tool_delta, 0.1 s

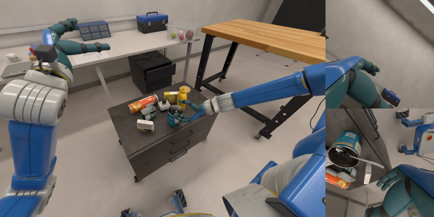R 84 451 441, -84 5 55, -22 88 -42, 55, tips 15 12 124, 21 82 125, 4 82 126. L -200 100 374, 53 -1 85, 79 35 -50, 96, tips 15 12 123, 21 -106 124, 4 -106 125. Base. Head -17 46. Camera 705, 0 72 70, 100 0 0

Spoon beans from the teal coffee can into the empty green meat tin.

R524532461491478491501t500499500i499500500m500500500 L500501501 B500500500
